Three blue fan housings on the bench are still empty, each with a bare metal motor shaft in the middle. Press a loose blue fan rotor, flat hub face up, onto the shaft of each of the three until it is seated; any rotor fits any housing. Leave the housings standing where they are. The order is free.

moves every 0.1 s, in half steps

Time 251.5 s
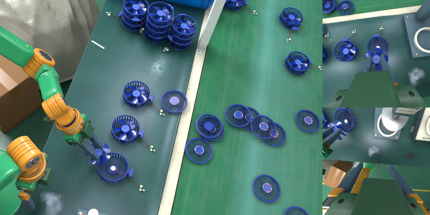C560 R461748318501600500477500403080e421699289 L498778358547587487473500404025e448744410

L568522466497516495500
L553522476498512496500
L536518483498508496500
L518512492
L507506497
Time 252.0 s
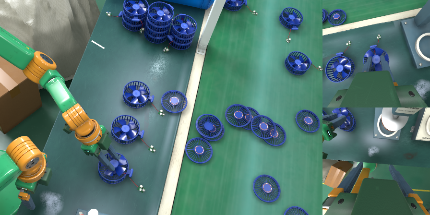C560 R461748318501600500477500403080e421699289 L509784353547587483465500406025e450739404

L501502502499502498500
hold
hold
L498500501
hold
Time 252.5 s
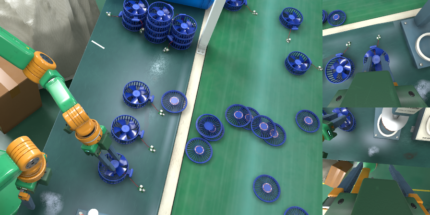C560 R461748319500600500477500403080e421699289 L509784353547586482464500407025e450739404

hold
L495512504
L494524505
L495530504
L497530503
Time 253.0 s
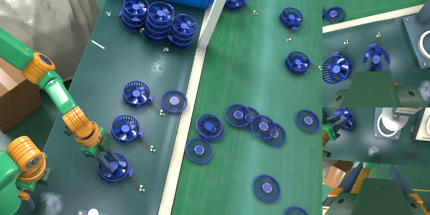C560 R461748319500600500477500403080e421699289 L508789353547586482464500407025e449740404

L497526503
L497518503
L496510502
L496508502
L496508502
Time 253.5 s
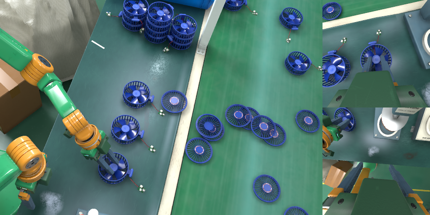C560 R461748319500600500477500403080e421699289 L508793353547586482464501407025e448742404

L499508503
L499510503499500503500
L498508501
L498504501
L498500501
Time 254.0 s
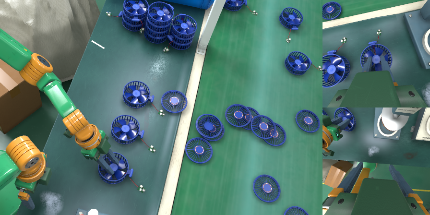C560 R461748319500600500477500403080e421700289 L508793353547586482464500407025e448742404

hold
hold
L496500502
hold
hold
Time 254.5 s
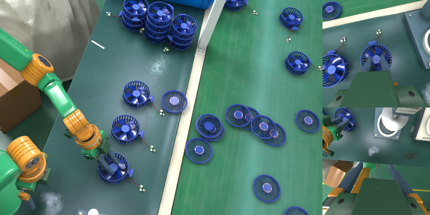C560 R461748319500600500477500403080e421699289 L508793353547587482464500407025e448742404

L496500502500500500517
hold
hold
L499498503
L499494503
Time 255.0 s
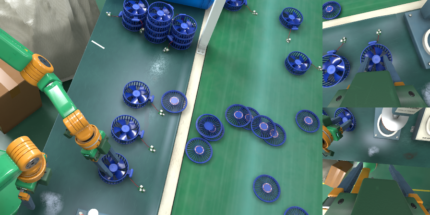C560 R461748318500600500477500403080e421699289 L508793353547587482464500407042e448742404

L497478503
L492456506
L484434512
L474420516
L466422522e514486525
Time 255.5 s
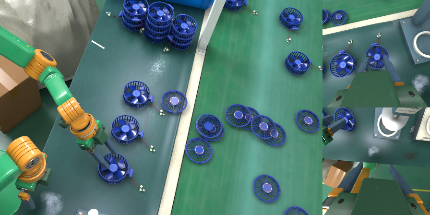C560 R461748318500600500477500403080e421699289 L505778355547586482464500407042e449741407

L459432526
L463450524
L470466521
L484484512
hold
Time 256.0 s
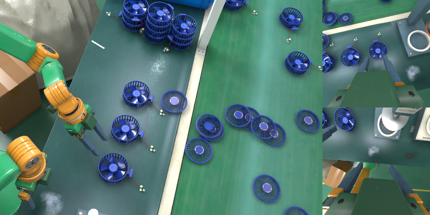C560 R461748319500600500477500403080e421699289 L498768360547586482465500407042e451740412

hold
hold
hold
hold
hold
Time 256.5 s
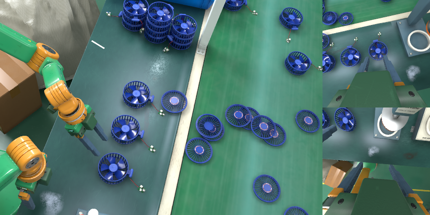C560 R461748319500600500477500403080e421699289 L498768360547586482465500406042e451739412

hold
hold
hold
hold
hold
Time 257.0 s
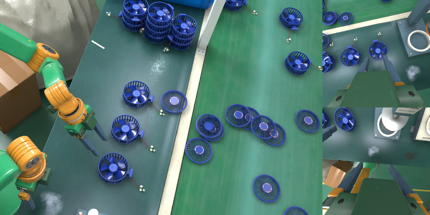C560 R461748319500600500477500403080e421699289 L498768360547586482465500406042e451739412

done
